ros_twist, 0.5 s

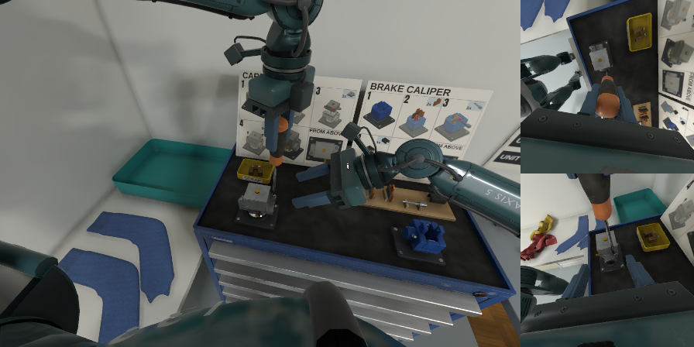R 433 15 125, -3 83 -56, 100 3 0, 66. L 443 74 235, 1 2 -100, 90 -44 0, 29. Base. Head 15 44. Camera 109 21 473, 69 18 -70, 25 -97 0

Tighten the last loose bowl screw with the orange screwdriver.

right_twist: {linear: {x: 0.000, y: 0.000, z: 0.000}, angular: {x: 0.00, y: 0.00, z: 0.00}}
right_gripper: {position: 0.066}
left_twist: {linear: {x: -0.001, y: 0.000, z: -0.013}, angular: {x: 0.01, y: 0.02, z: -1.22}}
left_gripper: {position: 0.000}
cmd_vel: {linear: {x: 0.000, y: 0.000}, angular: {z: 0.000}}
head: {pan: 0.00, tilt: 0.00}
